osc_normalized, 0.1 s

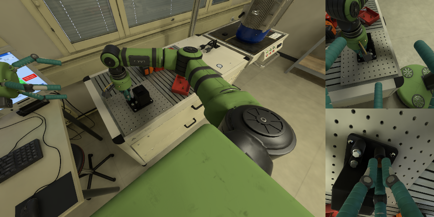R 525 -122 68, 0 0 -100, 61 79 0, 9. L 466 43 305, -17 -89 -43, -92 -2 39, 102. Camera 107 -43 521, 45 -34 -83, -60 -80 0

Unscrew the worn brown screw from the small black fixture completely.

[0.000, 0.000, 0.000, 0.000, -0.001, 0.321, 1.00, 0.000, 0.000, 0.000, 0.000, 0.000, 0.000, -1.00]
